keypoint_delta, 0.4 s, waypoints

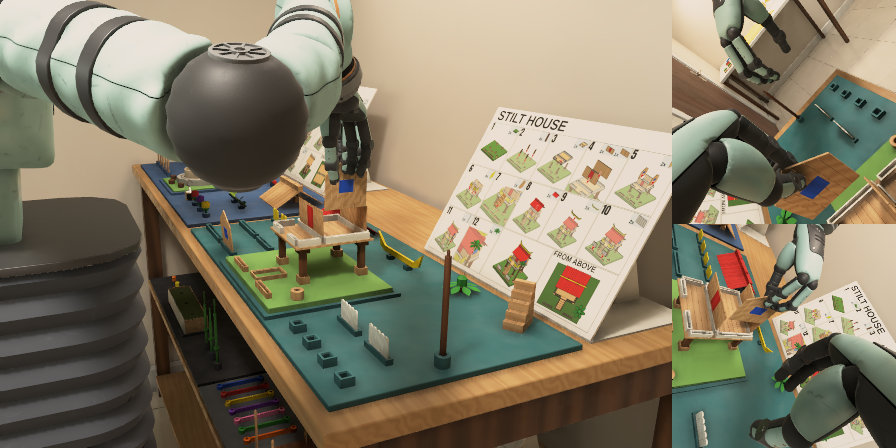R 12 160 784, 0 100 1, 48 -1 88, 40, tips 13 13 104, 18 66 105, 3 65 106. L 18 183 940, 3 100 -5, -39 6 92, 0, tips 14 -33 104, 18 -43 106, 4 -44 105. Base. Camera 388, 0 28 96, 100 0 0

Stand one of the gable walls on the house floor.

R500500500498500497502500505t500500500i500500500m500500500 L500521500500500500500500500t501492497i500506497m500503499 B500500500
